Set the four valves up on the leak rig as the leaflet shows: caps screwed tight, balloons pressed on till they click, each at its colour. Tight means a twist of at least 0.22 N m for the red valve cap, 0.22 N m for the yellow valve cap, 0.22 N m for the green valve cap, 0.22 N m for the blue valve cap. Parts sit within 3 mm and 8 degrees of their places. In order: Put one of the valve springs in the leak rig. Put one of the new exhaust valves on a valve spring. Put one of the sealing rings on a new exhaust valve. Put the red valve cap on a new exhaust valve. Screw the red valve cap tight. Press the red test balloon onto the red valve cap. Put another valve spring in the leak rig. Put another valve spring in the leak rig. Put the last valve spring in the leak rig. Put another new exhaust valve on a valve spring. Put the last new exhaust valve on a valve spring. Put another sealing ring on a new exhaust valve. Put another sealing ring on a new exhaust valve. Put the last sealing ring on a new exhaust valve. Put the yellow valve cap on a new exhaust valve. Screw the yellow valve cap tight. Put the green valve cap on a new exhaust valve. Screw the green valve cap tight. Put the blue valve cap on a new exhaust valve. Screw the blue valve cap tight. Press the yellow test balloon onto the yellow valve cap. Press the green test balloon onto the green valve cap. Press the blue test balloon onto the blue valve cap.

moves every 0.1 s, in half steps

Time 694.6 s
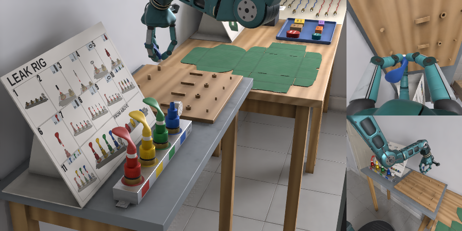C525 R492621615499600500545501411011t500488651i511506652m485509653e553573560

R532484399499508497500t500522486i469485476m533482474
R532484401499508497500i469485476m533482474
R528488399498508499500i469485476m533482474
R522492397498510499500i469485477m534482475
R515496394498512499500i469485477m534482475
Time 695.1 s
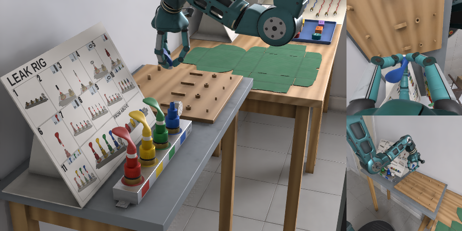C525 R500617589499600500538501408011t500488651i511506652m485509652e564579546

R510498390498512499500i469486476m534482474
R508500389498512499500i469486476m534481474
R510502390499512497500i469486476m534481474
R509502393499514497500t499522487i469486477m534481474
R506502401498514499500t499522487i469486477m534481474
